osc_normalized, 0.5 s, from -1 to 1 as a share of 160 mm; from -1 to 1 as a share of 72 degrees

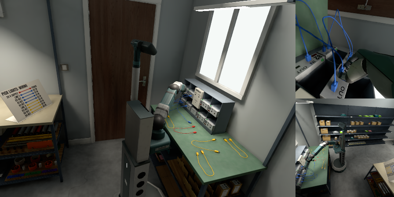R 747 484 230, 84 -8 -54, 6 100 -5, 4, tips 16 33 124, 16 59 126, 7 45 63. Base. Camera -506 -832 918, 44 79 -41, 89 -45 10

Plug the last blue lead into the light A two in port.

[0.021, 0.000, 0.004, -0.002, 0.000, -0.002, 1.00, 0.000, 0.000, 0.000, 0.000, 0.000, 0.000, 0.000, 0.000, 0.000, 0.000, 0.000, 0.000]
